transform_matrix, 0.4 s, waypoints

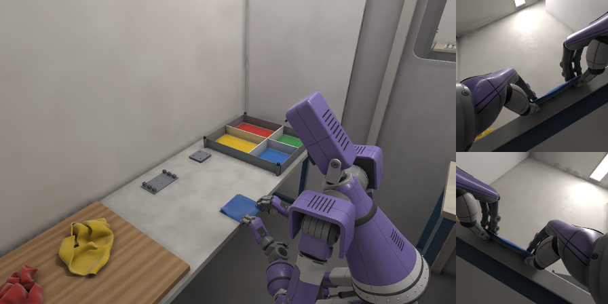R 444 -49 810, 90 26 -36, 35 10 93, 7, tips 15 34 124, 21 57 125, 4 55 126, -13 51 122. L 443 64 809, 90 -24 -36, -35 10 -93, 3, tips 15 -34 125, 22 -53 127, 4 -52 127, -13 -47 121. Base. Camera -76 853 1760, 52 -67 -52, -80 -60 -2
right matrix: -0.276 0.350 0.895 0.444 0.961 0.098 0.258 -0.049 0.002 0.932 -0.363 0.810; gripper: 0.007; thumb: 0.015 0.034 0.124; index: 0.021 0.057 0.125; middle: 0.004 0.055 0.126; ring: -0.013 0.051 0.122
left matrix: -0.262 -0.350 0.899 0.443 -0.965 0.096 -0.244 0.064 -0.001 -0.932 -0.363 0.809; gripper: 0.003; thumb: 0.015 -0.034 0.125; index: 0.022 -0.053 0.127; middle: 0.004 -0.052 0.127; ring: -0.013 -0.047 0.121
base: 0.000 0.000 0.000

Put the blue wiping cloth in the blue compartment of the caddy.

right matrix: -0.276 0.350 0.895 0.444 0.961 0.099 0.258 -0.049 0.002 0.932 -0.363 0.810; gripper: 0.000; thumb: 0.015 0.036 0.124; index: 0.021 0.050 0.126; middle: 0.004 0.047 0.125; ring: -0.012 0.047 0.122
left matrix: -0.262 -0.351 0.899 0.442 -0.965 0.096 -0.244 0.064 -0.001 -0.932 -0.363 0.809; gripper: 0.000; thumb: 0.016 -0.053 0.120; index: 0.021 -0.042 0.122; middle: 0.004 -0.044 0.123; ring: -0.012 -0.048 0.122
